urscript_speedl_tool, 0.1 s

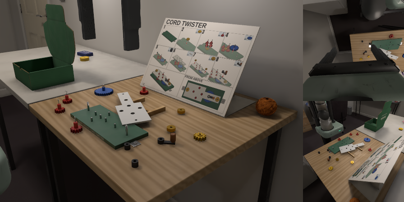R -67 67 423, 0 100 0, -64 0 77, 110. Camera 383, -1 38 93, 100 2 0

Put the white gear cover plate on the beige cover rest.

speedl(in_tool([-0.002, 0.001, 0.000, 0.00, 0.00, 0.00]), a=5)
rq_move(9)
